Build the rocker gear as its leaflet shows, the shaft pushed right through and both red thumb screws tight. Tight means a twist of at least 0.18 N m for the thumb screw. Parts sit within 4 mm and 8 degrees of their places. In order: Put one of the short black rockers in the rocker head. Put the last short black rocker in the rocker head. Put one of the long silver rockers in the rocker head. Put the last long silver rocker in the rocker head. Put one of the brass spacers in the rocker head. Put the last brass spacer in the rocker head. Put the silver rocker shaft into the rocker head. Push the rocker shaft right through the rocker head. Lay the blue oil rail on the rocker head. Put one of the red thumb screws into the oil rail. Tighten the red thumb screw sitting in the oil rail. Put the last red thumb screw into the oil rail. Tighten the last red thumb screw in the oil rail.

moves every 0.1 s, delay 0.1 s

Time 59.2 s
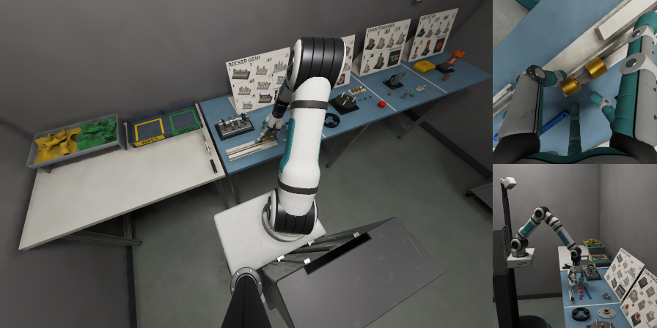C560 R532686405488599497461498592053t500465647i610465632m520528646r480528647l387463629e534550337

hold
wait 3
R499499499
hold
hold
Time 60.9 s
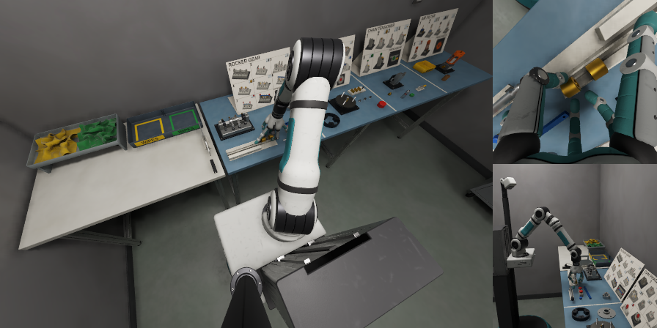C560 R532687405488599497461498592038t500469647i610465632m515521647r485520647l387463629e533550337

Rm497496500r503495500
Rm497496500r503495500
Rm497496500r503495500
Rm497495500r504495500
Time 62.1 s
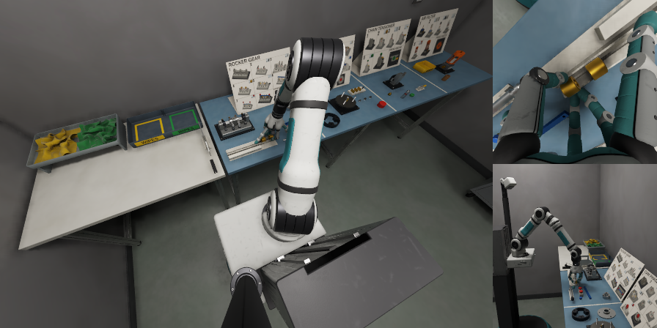C560 R532687405488599497461498592020t500469647i610465632m507509647r493509648l388464629e534550337

Ri493502506m492488491r509487491l506502505
Ri494502505l506502505
Ri494502504l506502505
Rl506502504
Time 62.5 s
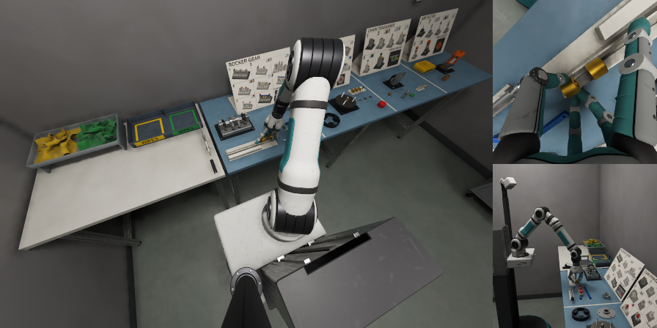C560 R532687405488599497461498592018t500471646i603466638m506509647r494509647l395466636e534550337

Rl506502504
Ri495502503l506502504
R500498499i494502503l507502504
R500496499
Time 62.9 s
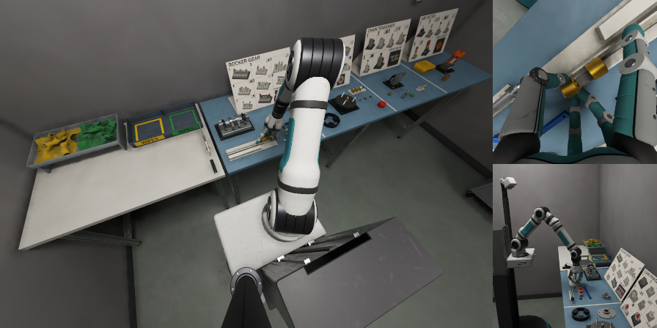C560 R532687405488599497461498592018t500471646i599468640m506509647r494509647l402468641e534550337

R498490500i495502503r509486490
R496482501i495502502l503501501
R489473506501500501500
R481466512m492489492r508487491l503501501
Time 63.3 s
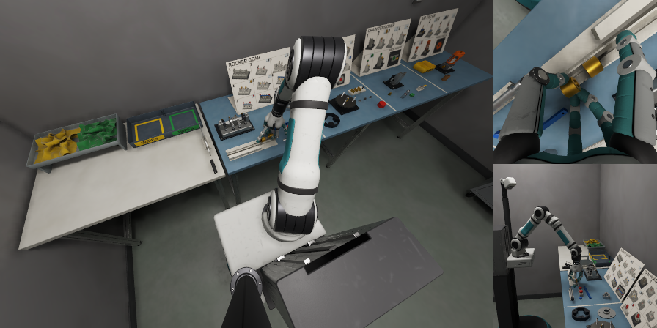C560 R531683405488599497461498592018t500471646i592470644m507509646r494509647l408470644e533549335

R473465516502500501500
R468469518503500501500
R463476521503500502500
R460484523503500502500
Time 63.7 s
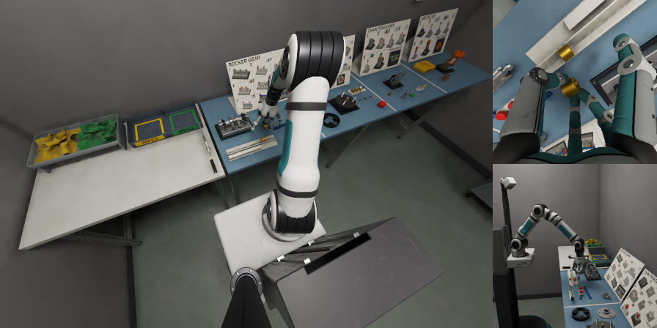C560 R520669412487599500461495592018t500471646i589471645m507509646r494509647l410471645e529545331

R459491524503500502500
R458496525504500502500
R458501524504500502500
R460505523504500502500
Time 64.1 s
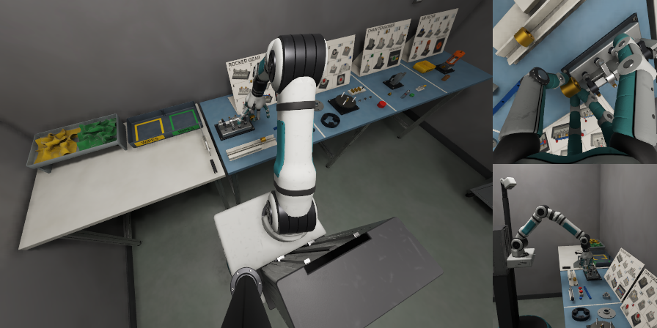C560 R500665424485599505462489592018t500471646i589471645m507509646r494509647l410471645e520550336

R468506518503500502500
R479504512503499501500
R489501507
R496499502
